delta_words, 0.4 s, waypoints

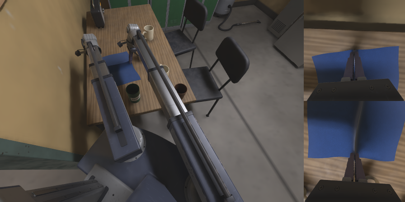R -162 676 709, -21 98 -6, -37 -2 93, 3. L -395 677 614, -21 98 -7, -37 -1 93, 3. Camera 710, 0 88 48, 100 0 0

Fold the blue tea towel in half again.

R right 1 up 8 near 3 tipaway 12 cw 2 tipleft 4 open 3 L right 1 up 7 near 3 tipaway 13 cw 2 tipleft 5 close 3
